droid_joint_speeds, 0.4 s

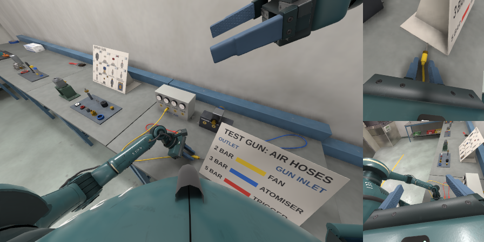R joints 93 53 -52 121 -57 60 -8, 345 -46 520, 11 89 -45, 99 -11 3, 110. L joints 26 18 -46 87 -107 70 -66, 396 -34 18, -13 -73 -67, -98 18 -1, 26. Torso joints 505. Base. Head 3 47. Camera 109 4 572, 68 3 -73, 5 -100 0

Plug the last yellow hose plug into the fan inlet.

[0.00, 0.00, 0.00, 0.00, 0.00, 0.00, 0.00, 0.00, 0.01, -0.05, -0.03, -0.02, -0.04, -0.02, 0.03, 0.98, 0.000, 0.000, 0.000, 0.000, 0.00, 0.00]
